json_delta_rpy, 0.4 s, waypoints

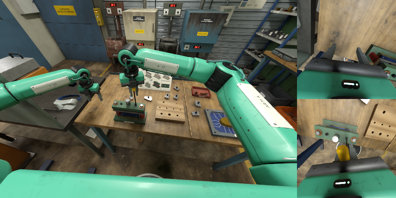R 533 106 238, 0 0 -100, 28 -96 0, 19. L 593 397 115, 0 0 -100, 8 -100 0, 68. Base. Head 3 46. Camera 136 7 610, 69 3 -72, 5 -100 0

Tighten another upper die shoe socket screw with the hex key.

{"right": {"position": {"x": 0.9, "y": 1.3, "z": -3.0}, "rotation": {"roll": 0.1, "pitch": 0.2, "yaw": -39.6}, "grip": 0.10}, "left": {"position": {"x": 0.0, "y": 0.1, "z": 0.1}}, "head": {"pan": 0.1, "tilt": 0.0}}
